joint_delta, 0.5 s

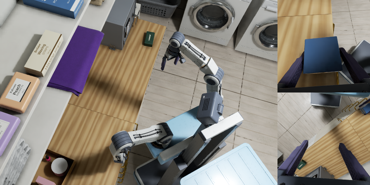R joints -33 10 58 0 112 33, 571 3 1357, 0 0 -100, 0 100 0, 80. L joints 88 50 136 57 40 -8, 419 354 855, 52 -45 -72, -66 -75 -1, 80. Torso joints 739. Camera -146 737 2822, 38 -29 -88, -48 -87 8

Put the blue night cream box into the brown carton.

R500501499500501500500 L518430509428532579494
